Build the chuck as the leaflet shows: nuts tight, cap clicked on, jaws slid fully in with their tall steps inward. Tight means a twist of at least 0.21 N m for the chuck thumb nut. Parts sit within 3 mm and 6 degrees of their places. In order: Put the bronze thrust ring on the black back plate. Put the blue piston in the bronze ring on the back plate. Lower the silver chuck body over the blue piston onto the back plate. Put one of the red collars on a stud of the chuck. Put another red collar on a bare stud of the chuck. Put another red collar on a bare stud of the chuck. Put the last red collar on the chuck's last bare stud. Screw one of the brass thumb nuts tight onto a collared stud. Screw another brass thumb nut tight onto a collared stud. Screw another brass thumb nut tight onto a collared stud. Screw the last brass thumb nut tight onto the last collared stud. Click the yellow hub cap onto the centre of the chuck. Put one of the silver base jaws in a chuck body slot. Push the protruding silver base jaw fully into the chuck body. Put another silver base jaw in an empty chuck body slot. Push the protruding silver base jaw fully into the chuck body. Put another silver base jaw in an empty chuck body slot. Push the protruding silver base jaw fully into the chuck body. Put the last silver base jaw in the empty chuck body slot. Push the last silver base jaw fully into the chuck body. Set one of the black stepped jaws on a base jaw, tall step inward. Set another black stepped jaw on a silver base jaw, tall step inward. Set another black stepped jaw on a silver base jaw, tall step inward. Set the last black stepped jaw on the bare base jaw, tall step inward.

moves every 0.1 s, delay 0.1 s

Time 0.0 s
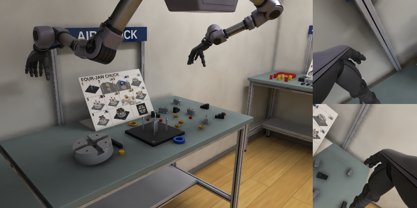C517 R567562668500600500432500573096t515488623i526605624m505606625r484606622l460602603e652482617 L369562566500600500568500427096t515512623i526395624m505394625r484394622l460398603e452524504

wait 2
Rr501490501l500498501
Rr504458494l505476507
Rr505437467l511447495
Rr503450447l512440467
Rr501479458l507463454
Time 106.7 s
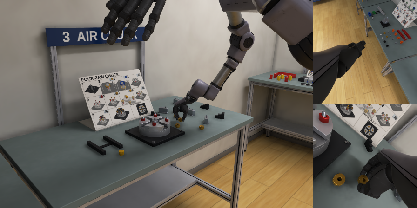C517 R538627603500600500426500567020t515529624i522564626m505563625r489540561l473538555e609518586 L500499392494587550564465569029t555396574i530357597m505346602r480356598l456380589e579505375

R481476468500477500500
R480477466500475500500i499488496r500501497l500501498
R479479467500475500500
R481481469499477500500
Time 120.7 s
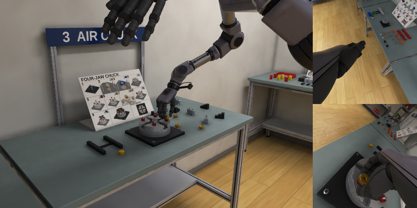C517 R518612569500600502440501420033t515523624i523571625m505571625r489540566l473537559e599518596 L500499392494587550564465569029t555396574i530357597m505346602r480356598l456380589e579505375

R500499500498446499500
R499499500499445499500
R499499499499459498500
R499499500499479498500
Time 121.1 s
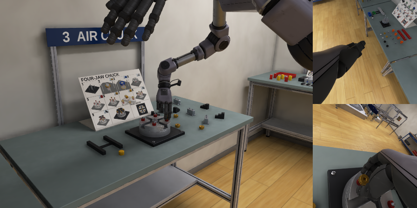C517 R518612569498600501511501401033t515523624i523571625m505571625r489540566l473537559e583521600 L500499392494587550564465569029t555396574i530357597m505346602r480356598l456380588e579505375

hold
hold
R500500499
R500500498t500504500i500496500m500497500
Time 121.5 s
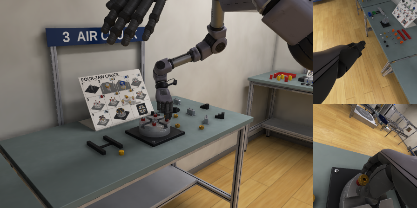C517 R518612569500600500521500402033t515523624i523571625m505571625r489540566l473537559e579523598 L499499392494587550564465569029t555396574i530357597m505346602r480356598l456380588e579505375

R500500498501502500500t500505500i500495500m500496500
R500500499501504500500m500496500
R500500500500507500500t500504500i500495500m500496500
R500500500500512500500t500499500i500495500m500496500
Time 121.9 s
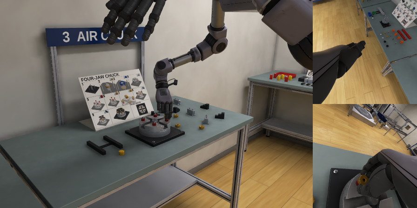C517 R518612569500600501516501401024t515527624i522566625m505566625r489540566l473537559e580523598 L500499392494587550564465569029t555396574i530357597m505346602r480356598l456380588e579505375

R500500500500519500500i500499500m500496500
R501500500500529500500t501508498i500497499m500498499
R500500501500535500500t502522494i499490497m500492497r500500497l500500498
R500500500500525501500t504533487i499483494m500486493
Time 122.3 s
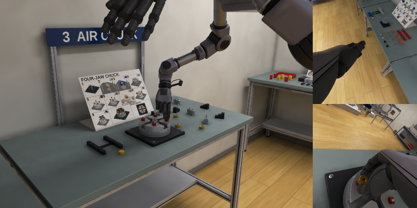C517 R518612569501600501485501401022t515528624i522564625m505565625r489540566l473537559e584520600 L499499392494587550564465569029t555396574i530357597m505346602r480356598l456380588e579505375

R499500500500511501500t504534486i498481493m500482492r500500497l500500497
Rm500481491r500500497
Rr500500497l500500498
R498499500500501501500t505534485r500500497l500500498 Ll500501500
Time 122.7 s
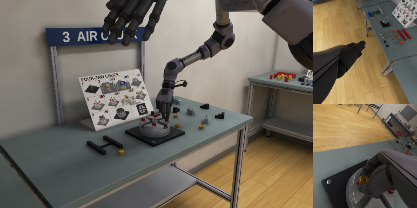C517 R519612568501600500469501405019t514530624i522562625m505565625r489540561l473537556e589518601 L500499392494587550564465569029t555396574i530357597m505346602r480356598l456380588e579505375

R498500501500507501500r500501497l500500498
R497500501500515500500 Ll499498497
R496499501500519500500r500501497l500501498 Ll499496495
R496499502501519501500
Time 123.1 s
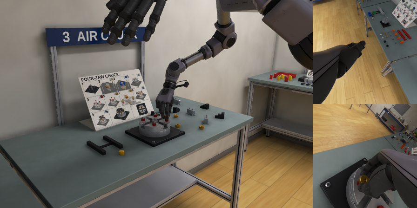C517 R519612568501600500456500410019t514530624i522563625m505565625r488541558l473538554e591518601 L500499392494587550564465569029t555396574i530357597m505346602r480356598l457382590e579505375

R496499502501513501500
Rr500501499l500501498
hold
hold
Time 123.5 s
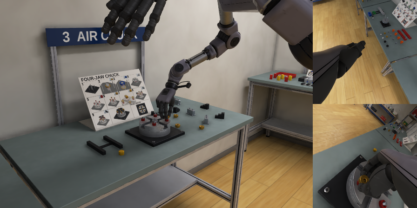C517 R519612568501600500443501418019t514530624i522563625m505565625r488542556l473539552e595517599 L500499392494587550564465569029t555396574i530357597m505346602r480356598l456380589e579505375

R496500503500508501500
R496500503500516501500
R496499504501520501500
R495499505501519501500
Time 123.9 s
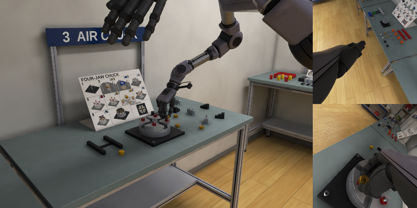C517 R518612568501600499430500429019t514530624i522563625m505565625r488542556l472539551e599518597 L500499392494587550564465569029t555396574i530357597m505346602r480356598l456380589e579505375

R496499505501513501500
R497500503i498481492m500484492r500501500l500501500
hold
hold
